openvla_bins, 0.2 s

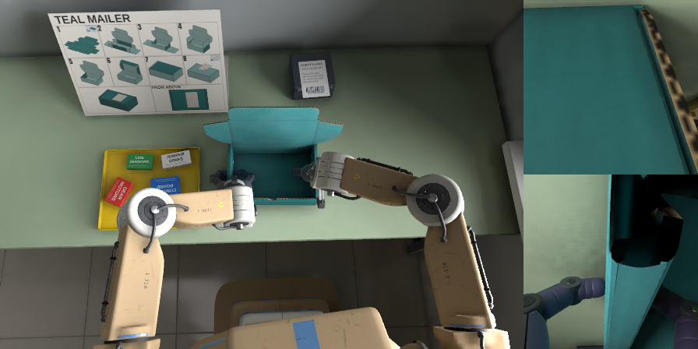R 144 -10 1154, -1 -6 100, -100 0 -1, 8, tips 0 -11 130, 0 13 131. L -84 -9 1161, -12 -43 90, -99 4 -11, 4, tips 0 13 131, 0 -8 127. Base. Camera 1930, 0 -30 -96

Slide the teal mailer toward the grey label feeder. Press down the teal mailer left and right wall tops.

128 130 127 128 128 128 12 128 127 129 128 127 127 128 128 128 128 128 128 1 128 128 128 128 128 128 128 128 128
